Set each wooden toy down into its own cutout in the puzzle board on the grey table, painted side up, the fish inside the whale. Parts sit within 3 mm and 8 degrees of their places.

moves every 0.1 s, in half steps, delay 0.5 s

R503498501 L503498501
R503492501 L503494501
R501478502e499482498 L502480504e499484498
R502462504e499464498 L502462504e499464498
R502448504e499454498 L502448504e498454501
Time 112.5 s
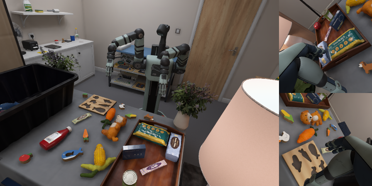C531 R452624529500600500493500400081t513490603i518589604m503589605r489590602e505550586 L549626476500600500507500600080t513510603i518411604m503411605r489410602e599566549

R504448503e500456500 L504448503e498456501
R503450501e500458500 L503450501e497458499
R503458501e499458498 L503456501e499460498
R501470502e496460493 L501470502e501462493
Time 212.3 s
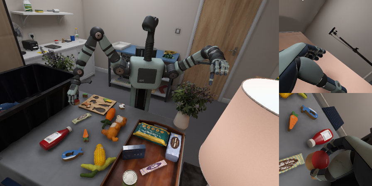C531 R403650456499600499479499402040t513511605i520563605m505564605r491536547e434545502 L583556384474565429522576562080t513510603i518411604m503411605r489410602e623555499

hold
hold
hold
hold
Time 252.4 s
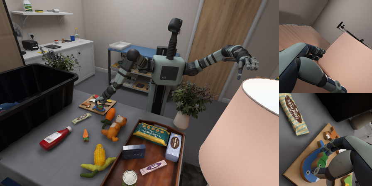C531 R438678482500600500407500536035t513515604i520563605m506562605r492536547e496570485 L630556408473565429522576561080t513510603i518411604m503411605r489410602e673555523

hold
hold
hold
hold
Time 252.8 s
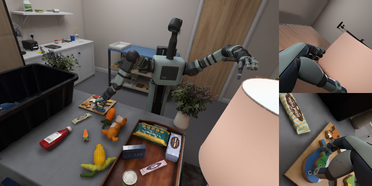C531 R438680482499600500407499536035t512515604i520563605m506562605r492536547e496572485 L630556408473565429522576561080t513510603i518411604m503411605r489410602e673555523

hold
Rt501511498i499494499m499495499
Rt500504500i500498500m500498500
Rt500499500i500501500m500501500
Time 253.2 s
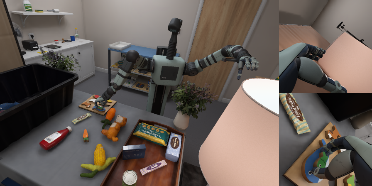C531 R438680482500600500407500536035t513515604i520563605m506562605r492536547e496572485 L630556408473565429522576561080t513510603i518411604m503411605r489410602e673555523

hold
Ri500501500m500501500
Rt500499500i500501500m500501500
Rt500498500i500503500m500503500
Rt500495500i500506500m500506500r500499502
Rt500496500i500504500r500499504
Rr500499504
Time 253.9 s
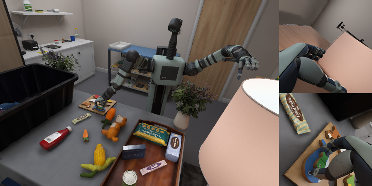C531 R438680482500600500407500536038t513513605i520565605m506563605r492536547e496572485 L630556408473565429522576561080t513510603i518411604m503411605r489410602e673555523

R501496502r500499505
R504472503r500499504
R503444501t500502500i499499500m500499500r500499504
R498426474500492500500t500504500r500500502
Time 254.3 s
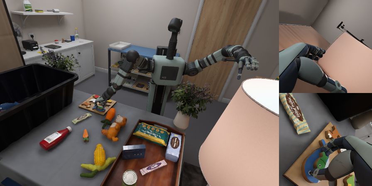C531 R438680482500600500407500536046t513510605i520569605m506568605r492535548e496572485 L630556408473565429522576561080t513510603i518411604m503411605r489410602e673555523

R492424437500482500500t500508500i499496500m500497500r500500499
R488444400500474500500t500501500i500499500m500499500r500500501
R488472378500468500500r500500501
R486490370500464500500r500500501
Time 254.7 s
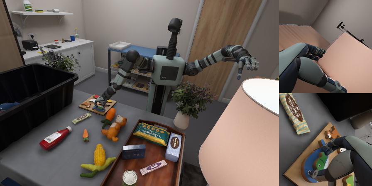C531 R438676482500600500407500536049t512508605i520570605m506570605r492534554e497567487 L630556408473565429522576561080t513510603i518411604m503411605r489410602e673555523

R483490369500464500500
R485494372497464499500
R486498374497464499500
R486506374498464501500
